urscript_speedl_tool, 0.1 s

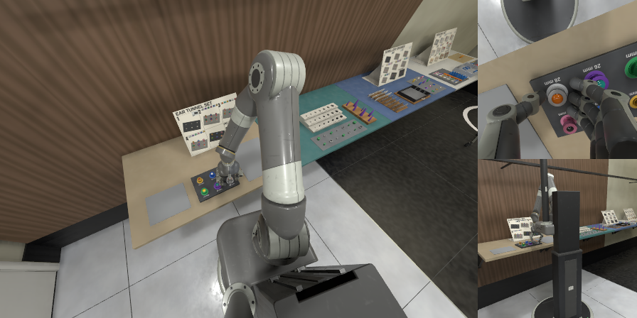R -53 827 441, 0 100 0, -100 0 -7, 42, tips 0 -33 176, 30 31 178, 0 32 178, -30 31 178. Base. Camera 871, 0 82 57, 100 0 0

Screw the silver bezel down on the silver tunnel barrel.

speedl(in_tool([0.000, 0.000, 0.000, -0.01, 0.00, -2.17]), a=5)
rq_move(184)
set_thumb([0.000, 0.000, 0.000])
set_index([0.000, 0.000, 0.000])
set_middle([0.000, 0.000, 0.000])
set_ring([0.000, 0.000, 0.000])
set_base([0.000, 0.000, 0.00])
